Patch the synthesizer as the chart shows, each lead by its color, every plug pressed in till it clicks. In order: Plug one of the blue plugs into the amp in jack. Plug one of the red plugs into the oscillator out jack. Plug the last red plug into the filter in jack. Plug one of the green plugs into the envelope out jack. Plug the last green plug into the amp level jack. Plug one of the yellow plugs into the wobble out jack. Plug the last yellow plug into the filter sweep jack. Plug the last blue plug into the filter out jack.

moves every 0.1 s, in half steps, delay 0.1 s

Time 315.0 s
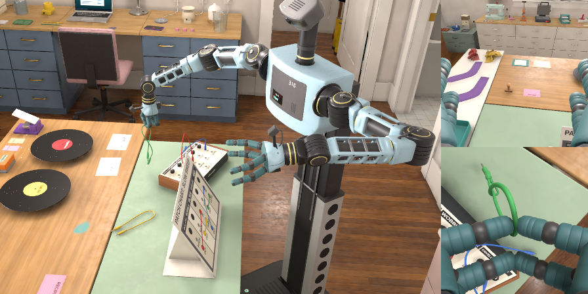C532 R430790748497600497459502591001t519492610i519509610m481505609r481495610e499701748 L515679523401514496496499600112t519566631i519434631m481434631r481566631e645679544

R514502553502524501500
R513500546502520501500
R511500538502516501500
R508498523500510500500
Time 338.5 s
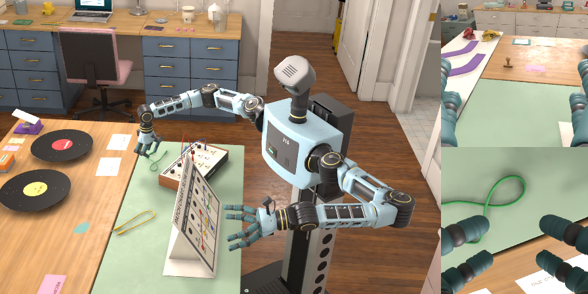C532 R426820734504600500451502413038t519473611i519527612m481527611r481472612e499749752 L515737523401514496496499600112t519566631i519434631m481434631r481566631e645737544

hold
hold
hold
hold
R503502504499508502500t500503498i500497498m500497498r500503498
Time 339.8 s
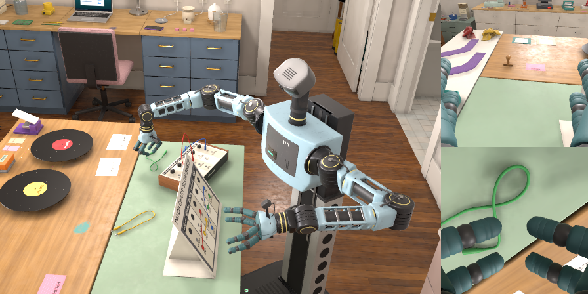C532 R426822740503600498422501438014t519484607i519515607m481515607r481485607e500751752 L515739523401514496496499600112t519566631i519434631m481434631r481566631e645739544

R500510530500556500500
R499510531500556500500m500501501
R499510531500556500500
R499510531502556501500
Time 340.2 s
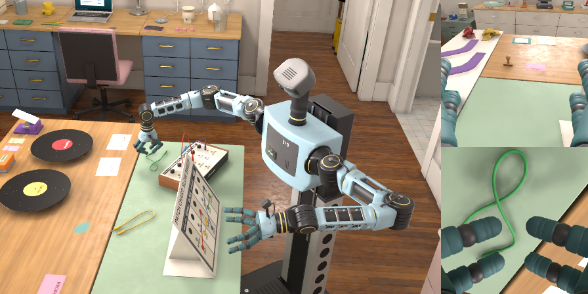C532 R425824744503600497407501463018t519483609i519517609m481517609r481483609e500751752 L515739523401514496496499600112t519566631i519434631m481434631r481566631e645739544

R500510532502556501500
R501510530502556501500
R501510530500556500500
R500510530499556502500
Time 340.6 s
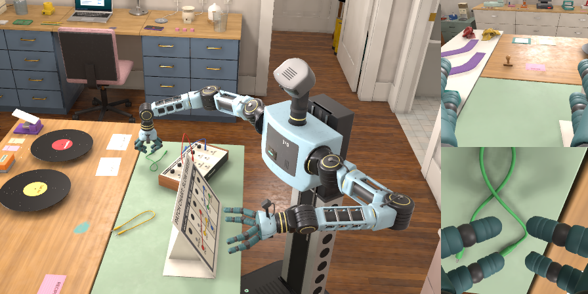C532 R425826749502600497400501496018t519483609i519517609m481517609r481483609e499752752 L515739523401514496496499600112t519566631i519434631m481434631r481566631e645739544

R500510530499556502500
R500510530500556500500
R500510530500556500500
R500508530500556500500
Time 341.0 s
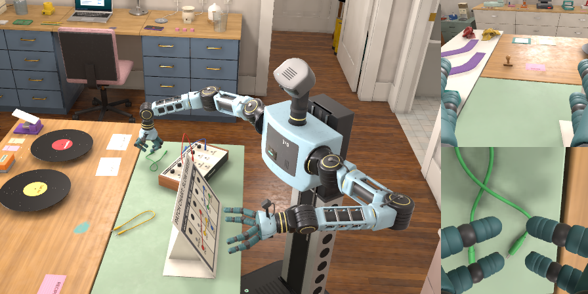C532 R425827753500600496402501522018t519483609i519517609m481517609r481483609e499753751 L515739523401514496496499600112t519566631i519434631m481434631r481566631e645739544

R500508530502556501500
R500508530502554501500
R500510530502554501500
R500512530500552500500
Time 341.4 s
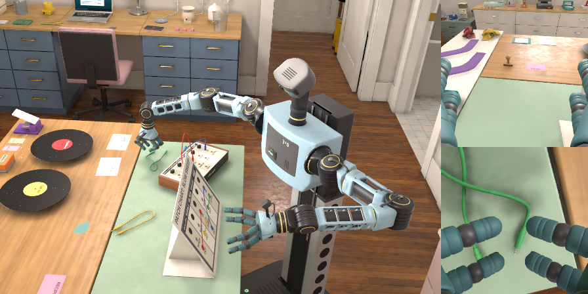C532 R425829758499600496413501549018t519483609i519517609m481517609r481483609e498754750 L515739523401514496496499600112t519566631i519434631m481434631r481566631e645739544

R500516525500548500500
R501522519500536500500
R501528510
R502524505
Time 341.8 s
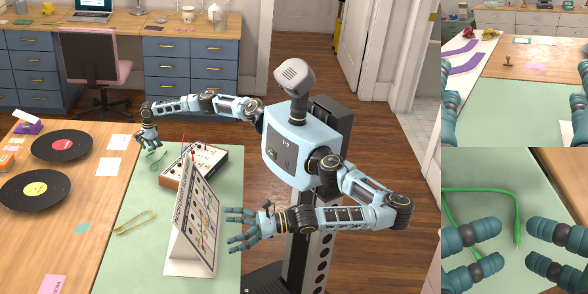C532 R424832761499600496428502569018t519483609i519517609m481517609r481483609e497756748 L515739523401514496496499600112t519566631i519434631m481434631r481566631e645739544

hold
hold
hold
hold
